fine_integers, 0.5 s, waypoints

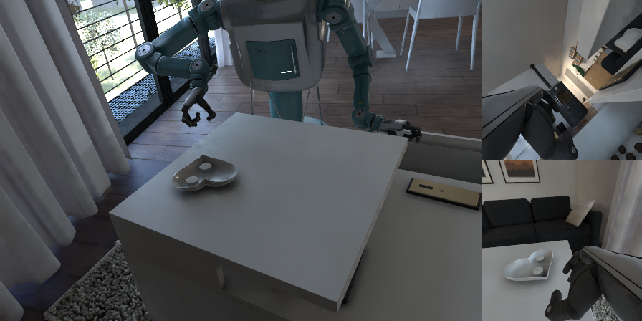R 620 -147 627, 43 56 -71, 80 -61 0, 24, tips 17 20 107, 17 74 108, 6 44 75. L 357 542 432, 32 68 -67, -29 -60 -75, 27, tips 16 -18 107, 16 -76 108, 6 -43 74. Camera 1619 367 1157, -79 -31 -53, -30 95 -12
61962,-14737,62716,-23528,-11622,-9703,2425,1669,1962,10666,1671,7398,10781,643,4376,7463,35739,54178,43225,-22521,5114,-2210,2664,1577,-1784,10666,1614,-7569,10767,620,-4328,7401

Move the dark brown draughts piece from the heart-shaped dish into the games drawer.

done
